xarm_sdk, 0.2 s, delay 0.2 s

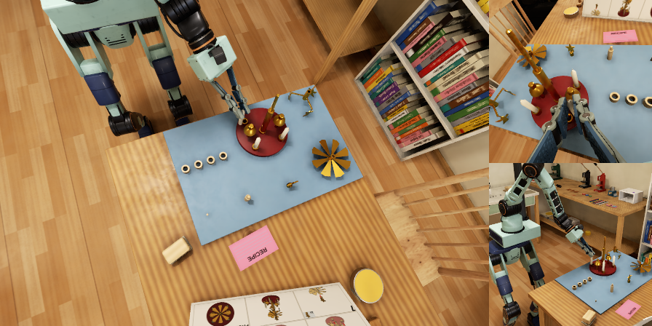R 457 286 127, 64 31 -70, 44 -90 0, 11. Base. Camera 737 122 701, -22 19 -96, 36 93 10
arm.set_servo_cartesian([456.7, 285.8, 127.2, 179.8, -45.6, 26.1])
arm.set_gripper_position(69)
base.move(0.0, 0.0, 0.0)

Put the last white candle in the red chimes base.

arm.set_servo_cartesian([447.6, 304.7, 125.2, 180.0, -45.5, 26.1])
arm.set_gripper_position(0)
